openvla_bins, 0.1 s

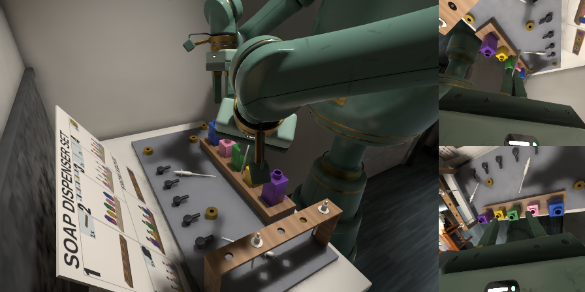R 10 -120 644, 1 95 30, -45 -26 85, 56. L 53 6 460, 0 38 93, -96 -25 10, 3. Base. Camera 493, 4 -84 -54

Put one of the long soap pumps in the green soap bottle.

131 126 120 114 130 126 129 128 127 135 137 123 123 1 128 128 128
